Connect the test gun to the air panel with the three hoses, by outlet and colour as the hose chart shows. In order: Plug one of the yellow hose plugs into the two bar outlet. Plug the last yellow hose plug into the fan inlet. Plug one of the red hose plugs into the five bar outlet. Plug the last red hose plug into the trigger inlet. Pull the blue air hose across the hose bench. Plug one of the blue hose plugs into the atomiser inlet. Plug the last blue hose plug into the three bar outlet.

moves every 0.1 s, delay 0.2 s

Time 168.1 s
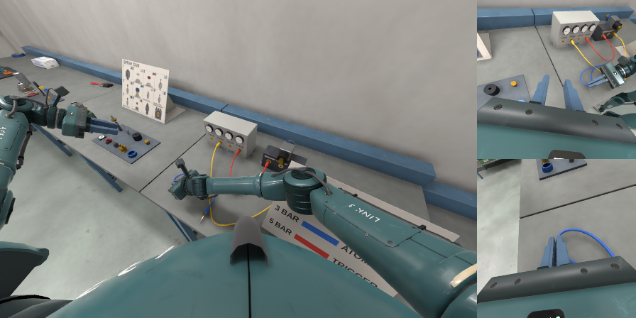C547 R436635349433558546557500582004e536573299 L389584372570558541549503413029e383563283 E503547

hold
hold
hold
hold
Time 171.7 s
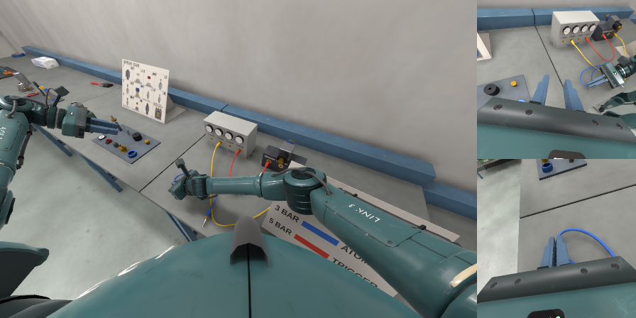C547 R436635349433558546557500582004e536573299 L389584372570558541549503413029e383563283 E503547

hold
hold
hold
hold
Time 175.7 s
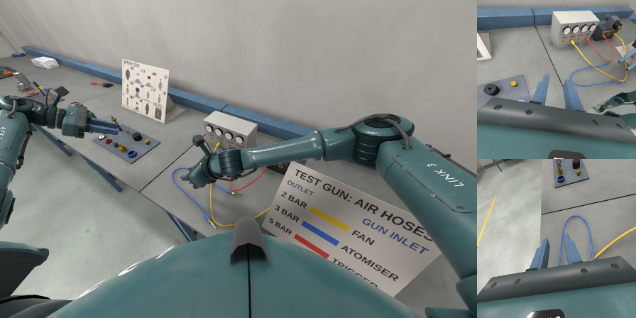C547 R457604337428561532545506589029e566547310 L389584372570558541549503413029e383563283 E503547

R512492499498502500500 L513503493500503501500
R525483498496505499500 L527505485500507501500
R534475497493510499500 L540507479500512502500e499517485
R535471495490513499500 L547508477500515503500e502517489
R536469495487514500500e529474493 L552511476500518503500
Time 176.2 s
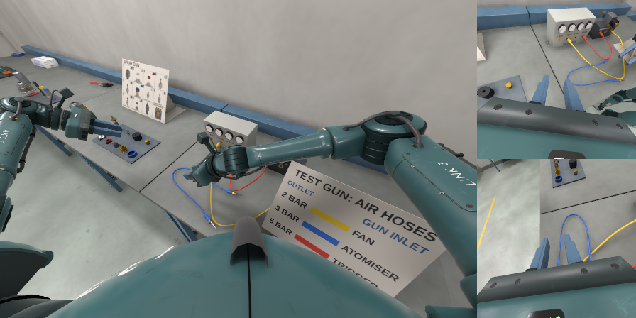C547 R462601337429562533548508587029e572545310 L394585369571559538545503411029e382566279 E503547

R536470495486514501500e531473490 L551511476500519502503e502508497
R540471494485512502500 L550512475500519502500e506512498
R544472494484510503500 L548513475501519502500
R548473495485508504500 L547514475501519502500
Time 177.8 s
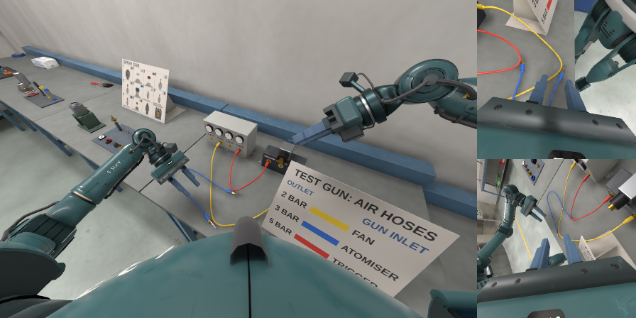C547 R539560328428568517566558548029e628532264 L463614323563565457441504419035e398587278 E503547

R504498500 L504518490498508499500
L501511496499504500500
L500505499500502501500e499497504
Le496494504
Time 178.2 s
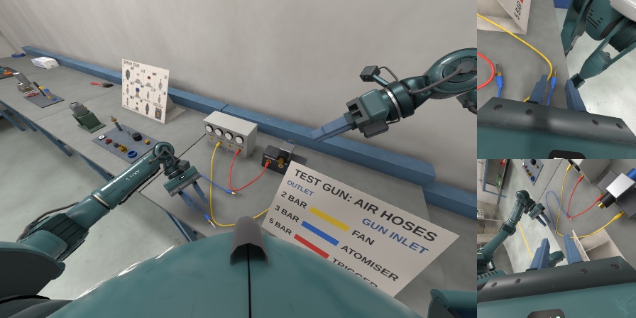C547 R547558327428568517566558548029e630532260 L467624315554563444427502432035e402589280 E503547

L500500500500500500500
Le497497501
hold
hold
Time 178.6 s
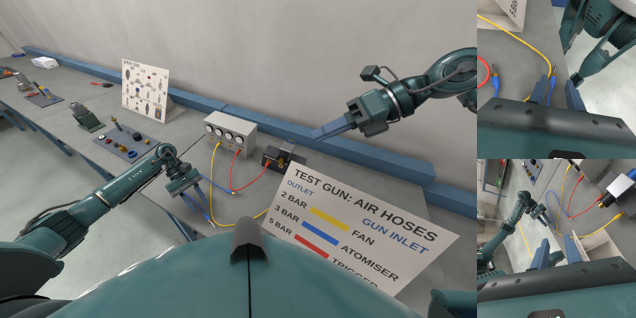C547 R547558327428568516566558548029e630532260 L467626315553563443426502433035e401588281 E503547

hold
L505510497499499499500
L509520494499498499500
L509523494499498499500
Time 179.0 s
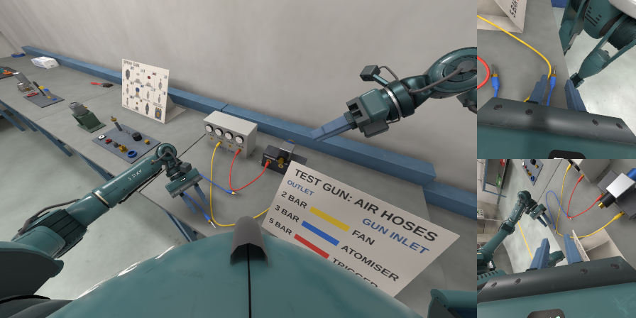C547 R546557327428568516566558548029e630532260 L467625314553563443426502433035e401587281 E503547

L505519497
L501516499
L500513499
L500507499
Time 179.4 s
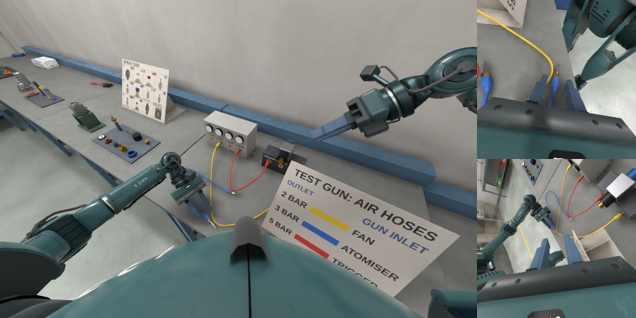C547 R546557327428568516566558548029e630532260 L470634313555562444427502431035e403590279 E503547

hold
hold
L500502500500500501465
hold
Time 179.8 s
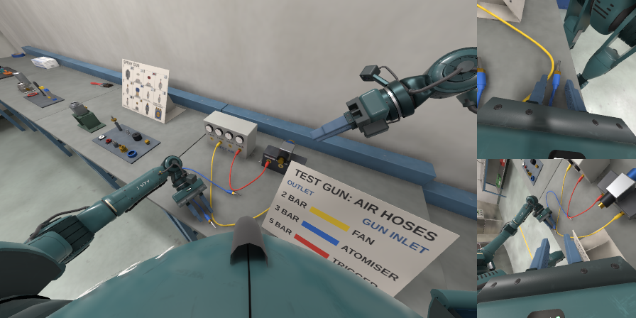C547 R546557327428568516566558548029e630532260 L470637313555562444427502431035e404591279 E503547

hold
hold
hold
R500500500
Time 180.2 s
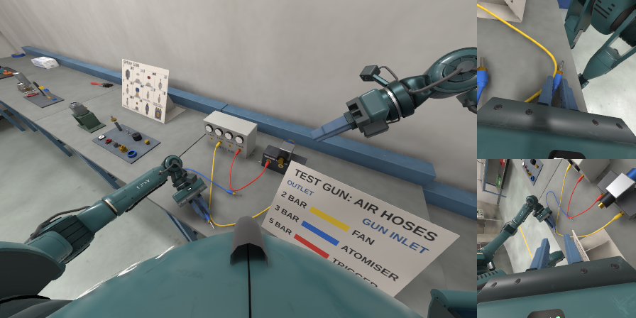C547 R546558327428568516566558548029e630532260 L471637313555562444428503431014e404591279 E503547

hold
hold
L499488498499500501500
L500474498498498502500
L504470502497491503500
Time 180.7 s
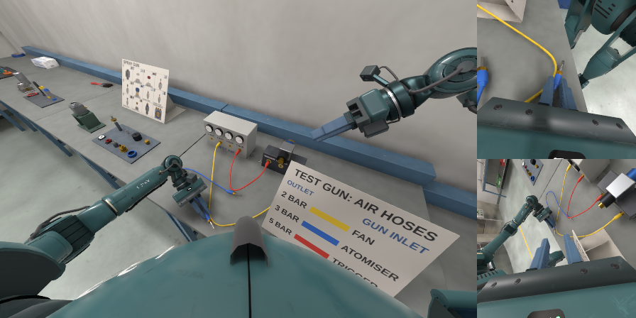C547 R547558327428568516566558548029e630532260 L471636313555562444428502431012e404591279 E503547

L507476505495485504500
L509481506494482504500
L510485507495482504500
L511488507495482503500
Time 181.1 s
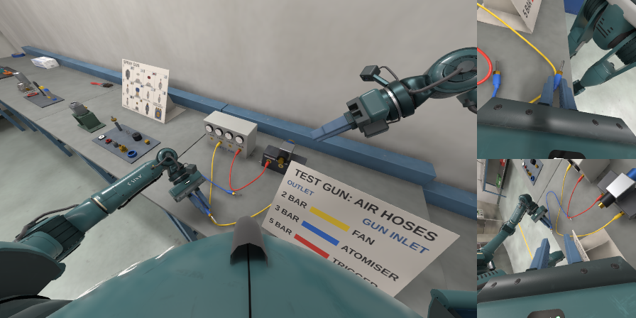C547 R547558327428568516566558548029e630532260 L473625314560562450439495421012e400589279 E503547

L511489508494482503500
L511490508494482503500
L512492508494482502500
L512493508494481501500
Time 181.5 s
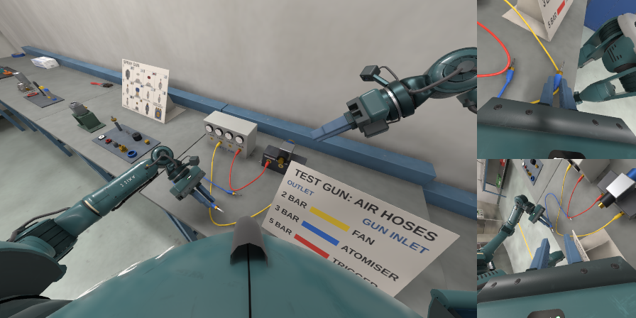C547 R547558327428568516566558548029e630532260 L477620317569562462462485409012e398588276 E503547

L512493508494481501500
L512493508494481501500
L513494509495482501500
L513495509495482500500
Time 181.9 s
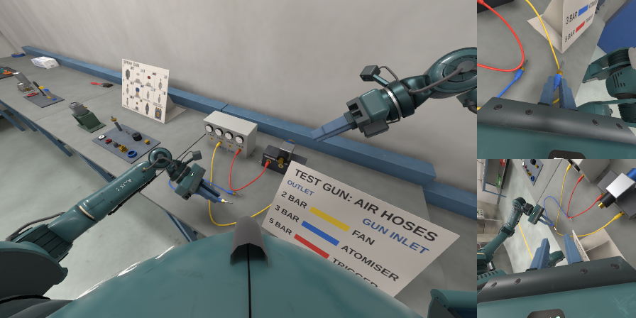C547 R547558327428568516566558548029e630532260 L482617320576561476489476404012e396589274 E503547

L513495509495481500500e503506492
L513495510495481499500
L513496510495481499500
L513497510495481499500
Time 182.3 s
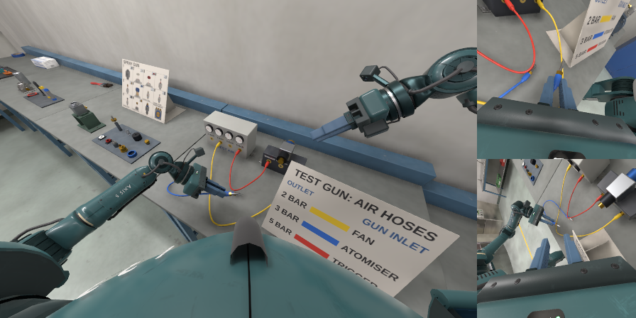C547 R547558327428568516566558548029e630532260 L488615324580560493515469406012e396591271 E503547

L513497510495481499500
L514497510496481498500
L515497510497481498500
L515498510497481498500
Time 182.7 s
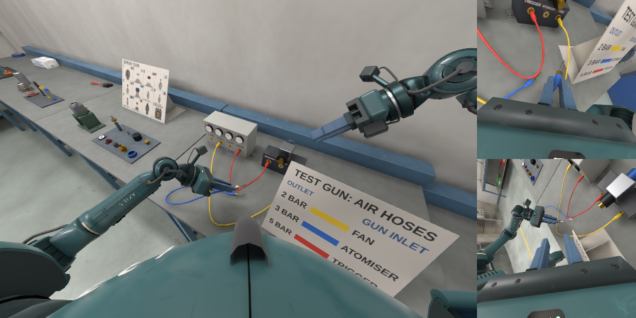C547 R547558327428568516566558548029e630532260 L493614328580559511539462416012e398593269 E503547

L515498511497481498500
L516499512497481497500
L517499512497481497500
L518499513498481498500
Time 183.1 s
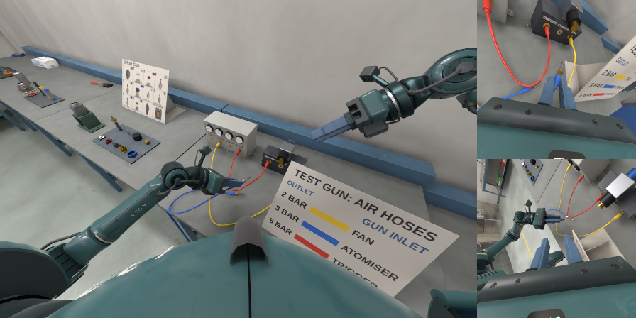C547 R547558327428568516566558548029e630532260 L500613333576557530559457432012e404598266 E503547

L521501514498481498500
L529504517499485498500
L538508520499491499500
L544513521500496500500
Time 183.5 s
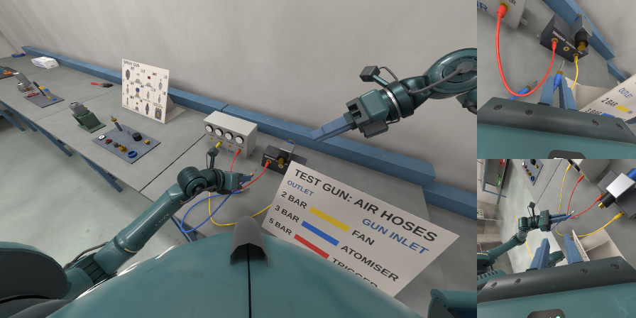C547 R547558327428568516566558548029e630532260 L508613339568556548573452452012e417605263 E503547

L544519519
L537522515
R500500500 L529522511
L520519507
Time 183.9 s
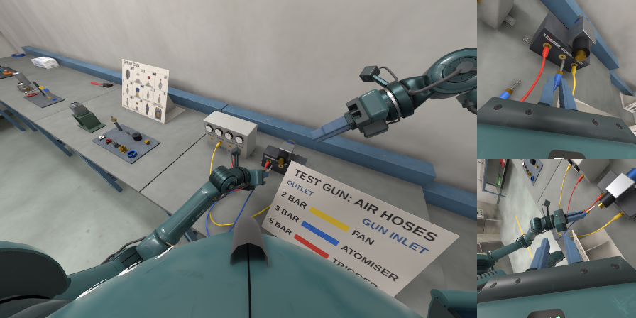C547 R547558327428568516566558548029e630532260 L526620347565555551576451456012e436608267 E503547

L513515504
L506510502
L503505501
hold
